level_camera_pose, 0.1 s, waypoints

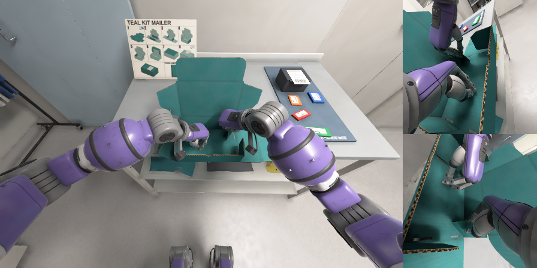R 113 454 350, 24 90 35, -85 2 53, 0, tips 15 39 124, 21 50 126, 2 51 123, -12 51 121. L -11 490 292, -3 100 5, -83 0 -56, 0, tips 14 -45 123, 23 -46 124, 5 -46 122, -10 -43 56. Base. Head 0 54. Camera 1327, 0 81 58, 100 0 0
R528614337524590535415502553000t500500500i500500500m500500500r500500500 L497623323497600505417500444000t500500500i500500500m500500500r500500500 B500500500 E500500

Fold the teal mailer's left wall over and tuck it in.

R528614337524591534415503553000t506539478i497475487m502493496r501497499 L497624323497600504417500444000t506466479i495513493m499513492r499500500 E501500
